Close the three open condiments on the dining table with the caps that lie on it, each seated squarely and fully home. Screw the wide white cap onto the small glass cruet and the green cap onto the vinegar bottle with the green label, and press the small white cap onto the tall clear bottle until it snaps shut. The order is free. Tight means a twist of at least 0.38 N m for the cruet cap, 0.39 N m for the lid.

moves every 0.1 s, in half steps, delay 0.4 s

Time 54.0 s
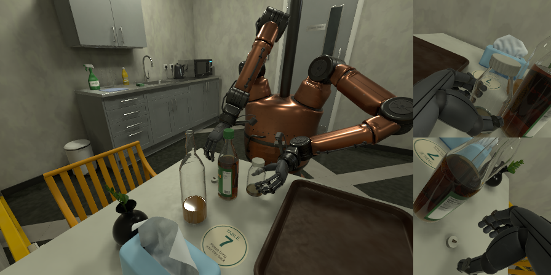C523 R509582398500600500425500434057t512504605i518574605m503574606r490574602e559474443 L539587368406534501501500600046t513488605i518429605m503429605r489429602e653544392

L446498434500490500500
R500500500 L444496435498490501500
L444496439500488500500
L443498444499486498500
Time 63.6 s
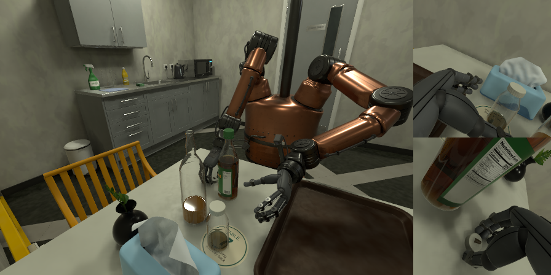C523 R507602395501600500429500430029t513518605i518558605m504560605r489559602e553489438 L530573341406534501501500600080t513511603i518411604m503410606r489410603e644530386

R497476499t500503500i500498500m500499500r500495500 L533454510500542500500
R494452492499496503500t500509498i500495499 L523466506500534500500
R487430484497494504500t501514497i500493498m500499499 L515476503500524500500
R481410476495492503500m500497499 L506488503500514500500
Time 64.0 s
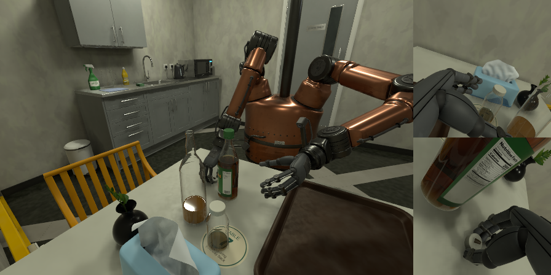C523 R507601395501600500429501430023t513519605i518556606m504554606r489553602e553489438 L537561347410534528530500595080t513511603i518411604m503410606r489410603e655525387

R476394472493488504500t501512497i499491498m500495498r500499500
R476384468493488504500
R477382462493488504500t501512497
R476384460494488506500i500490497
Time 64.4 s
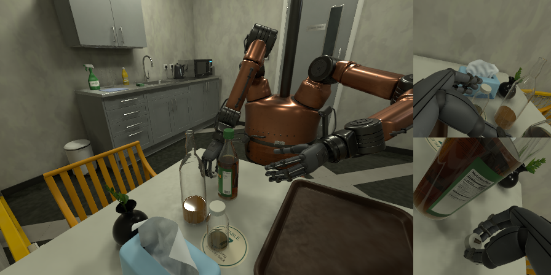C523 R505590393499600499431498428021t512522605i518555606m503554606r489549602e552478442 L542555348419535547550500587080t513511603i518411604m503410606r489410603e657525388

R471382459494488506500t501513497
R471382454495490503500
R473388451496492502500t502514496
R480400442495492503500
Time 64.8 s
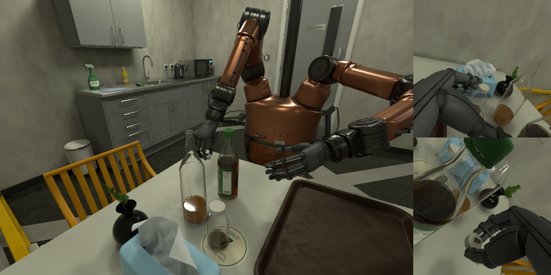C523 R500565385496600493438492422020t512522605i517555606m503554605r489548602e546464452 L542555348419534548551500586080t513511603i518411604m503410606r489410603e657526388

R485410431493488504500
R491434423491484505500t502514496i499490497
R493458424490482507500
R496478438490484507500t502515496i499489497
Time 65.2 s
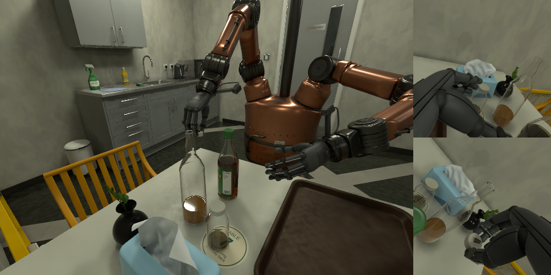C523 R494541375494599489444488418020t512522605i518555606m503553605r489548602e539459459 L542555348419535548551500586080t513511603i518411604m503410606r489410603e657526387

R500490457491488505500
R500496479
L500498500
hold
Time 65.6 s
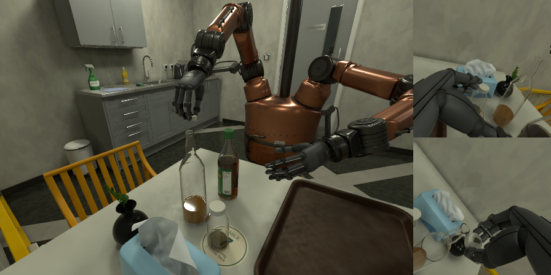C523 R492529359492598483454481413020t512522604i518555606m503553605r489548602e533465456 L542555348419535548551500586080t513511603i518411604m503410606r489410603e657526387

hold
hold
R500498500
hold
hold
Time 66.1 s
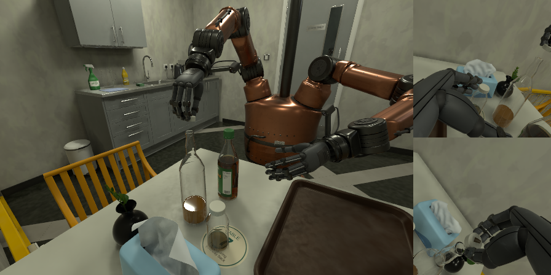C523 R492528355491597480458478412020t512522605i518555606m503553605r489548602e532467455 L542555348419535548551500586080t513511603i518411604m503410606r489410603e657526387

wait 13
Ri499488496
hold
hold
hold
hold
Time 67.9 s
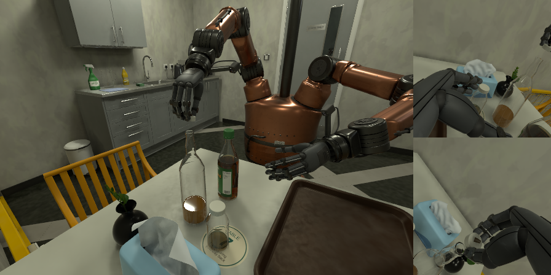C523 R492528354491597479458478412020t512522605i518555606m503553605r489548602e532467455 L542555348419535548551500586080t513511603i518411604m503410606r489410603e657526387

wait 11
R499510503
R498520505
R498526505
R499524503
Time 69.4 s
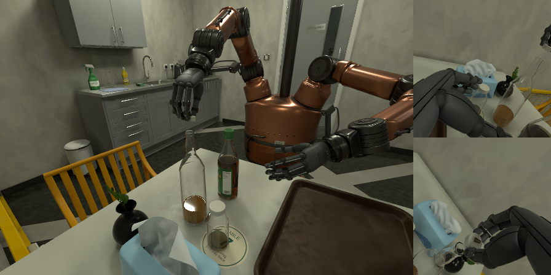C523 R492528354491597479458478412020t512522605i518555606m503553605r489548602e532467455 L542555348419535548551500586080t513511603i518411604m503410606r489410603e657526387

R500520500
R500512500
R499506498
R498502496
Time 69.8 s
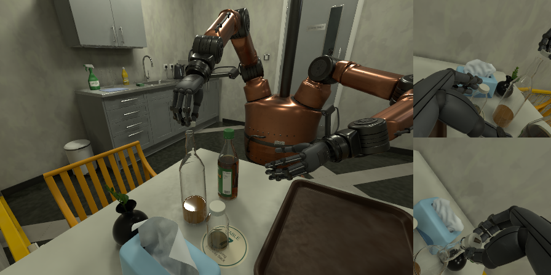C523 R491533355491597480458478412020t512522605i518555606m503553605r489548602e532468454 L542555348419535548551500586080t513511603i518411604m503410606r489410603e657526387

R497500495
R497500495502500499500
R497500495512500496500
R497500495522500490500
